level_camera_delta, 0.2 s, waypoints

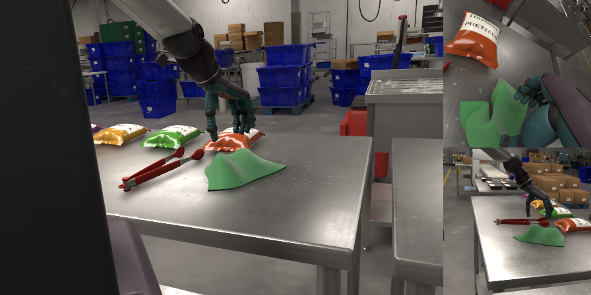R -2 192 803, 1 100 0, 69 -1 73, 60, tips 15 9 124, 21 84 125, 4 84 125, -12 85 121, -27 87 109. Camera 297, -2 27 96, 100 7 0

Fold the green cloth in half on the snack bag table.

R500502502500492500494t500506500i500495500m500495500r500495500l500496500
